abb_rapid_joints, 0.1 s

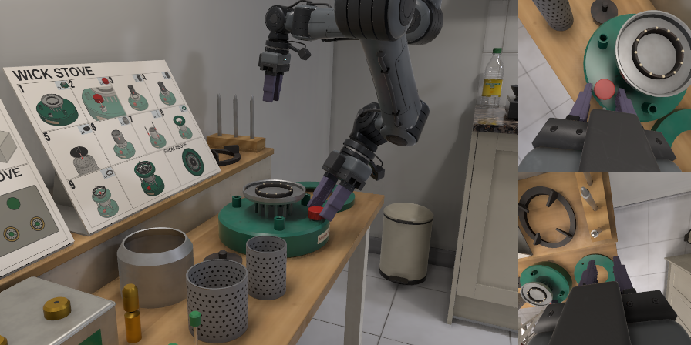R joints 2 -2 9 96 -2 -90 -10, 469 -291 259, 14 1 -99, 7 -100 0, 32. L joints 4 -8 -98 45 61 -75 91, 186 15 73, 36 44 -82, 78 -63 0, 45. Torso joints 745. Base. Camera -135 834 400, 48 -83 -27, -87 -50 0
T_ROB_R: MoveAbsJ [1.9,-1.6,8.7,95.7,-2.5,-89.7,-10.3], vmax, fine, tool0;
T_ROB_R: g_MoveTo 31.6;
T_ROB_L: MoveAbsJ [3.8,-8.1,-98.1,45.1,61.3,-75.2,90.8], vmax, fine, tool0;
T_ROB_L: g_MoveTo 44.9;
Set_torso [744.9];
Set_base [0.0,0.0,0.0];

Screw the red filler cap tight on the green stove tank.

T_ROB_L: MoveAbsJ [3.8,-8.1,-98.2,45.1,61.3,-75.2,90.7], vmax, fine, tool0;
T_ROB_L: g_MoveTo 31.7;
Set_base [-0.1,0.1,0.0];
